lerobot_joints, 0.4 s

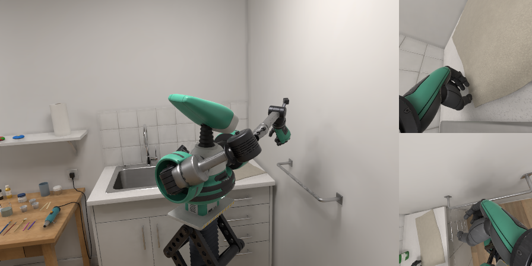R joints 121 -16 -79 76 -59 62 -83, 179 352 1311, -71 45 -54, 70 38 -60, 21, tips 15 22 124, 15 72 125, 6 44 74, -10 40 66, -22 39 60. L joints -56 7 138 41 72 -72 -102, -522 562 938, -33 23 -92, -50 -86 -3, 19, tips 15 -32 124, 21 -67 125, 4 -65 125, -13 -65 122, -28 -67 110. Torso joints 347. Camera 705 -942 1689, -59 77 -24, 80 60 -5
{"right_j1.pos": 120.7, "right_j2.pos": -16.4, "right_j3.pos": -78.5, "right_j4.pos": 75.6, "right_j5.pos": -58.8, "right_j6.pos": 61.7, "right_j7.pos": -83.1, "right_grip.pos": 22, "right_thumb_x.pos": 15.0, "right_thumb_y.pos": 21.8, "right_thumb_z.pos": 124.2, "right_index_x.pos": 15.1, "right_index_y.pos": 72.2, "right_index_z.pos": 125.3, "right_middle_x.pos": 6.2, "right_middle_y.pos": 43.5, "right_middle_z.pos": 74.1, "right_ring_x.pos": -9.7, "right_ring_y.pos": 40.4, "right_ring_z.pos": 65.9, "right_little_x.pos": -21.6, "right_little_y.pos": 38.7, "right_little_z.pos": 59.8, "left_j1.pos": -55.6, "left_j2.pos": 6.7, "left_j3.pos": 137.7, "left_j4.pos": 40.6, "left_j5.pos": 72.1, "left_j6.pos": -71.8, "left_j7.pos": -102.4, "left_grip.pos": 20, "left_thumb_x.pos": 15.2, "left_thumb_y.pos": -32.2, "left_thumb_z.pos": 123.5, "left_index_x.pos": 21.1, "left_index_y.pos": -67.0, "left_index_z.pos": 125.1, "left_middle_x.pos": 3.7, "left_middle_y.pos": -65.0, "left_middle_z.pos": 125.0, "left_ring_x.pos": -12.5, "left_ring_y.pos": -65.1, "left_ring_z.pos": 121.5, "left_little_x.pos": -27.8, "left_little_y.pos": -67.4, "left_little_z.pos": 109.7, "t1.pos": 347.1}

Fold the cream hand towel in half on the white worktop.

{"right_j1.pos": 120.7, "right_j2.pos": -16.5, "right_j3.pos": -78.5, "right_j4.pos": 75.4, "right_j5.pos": -58.8, "right_j6.pos": 61.7, "right_j7.pos": -83.2, "right_grip.pos": 22, "right_thumb_x.pos": 15.1, "right_thumb_y.pos": 21.5, "right_thumb_z.pos": 124.4, "right_index_x.pos": 15.2, "right_index_y.pos": 72.4, "right_index_z.pos": 125.0, "right_middle_x.pos": 6.1, "right_middle_y.pos": 43.7, "right_middle_z.pos": 73.7, "right_ring_x.pos": -9.8, "right_ring_y.pos": 40.2, "right_ring_z.pos": 65.5, "right_little_x.pos": -21.5, "right_little_y.pos": 38.6, "right_little_z.pos": 59.8, "left_j1.pos": -53.9, "left_j2.pos": 5.4, "left_j3.pos": 135.3, "left_j4.pos": 52.4, "left_j5.pos": 70.2, "left_j6.pos": -74.0, "left_j7.pos": -91.5, "left_grip.pos": 35, "left_thumb_x.pos": 15.3, "left_thumb_y.pos": -22.6, "left_thumb_z.pos": 124.8, "left_index_x.pos": 21.1, "left_index_y.pos": -71.0, "left_index_z.pos": 125.7, "left_middle_x.pos": 3.7, "left_middle_y.pos": -71.1, "left_middle_z.pos": 125.6, "left_ring_x.pos": -12.5, "left_ring_y.pos": -72.4, "left_ring_z.pos": 121.5, "left_little_x.pos": -27.7, "left_little_y.pos": -74.2, "left_little_z.pos": 109.1, "t1.pos": 347.1}
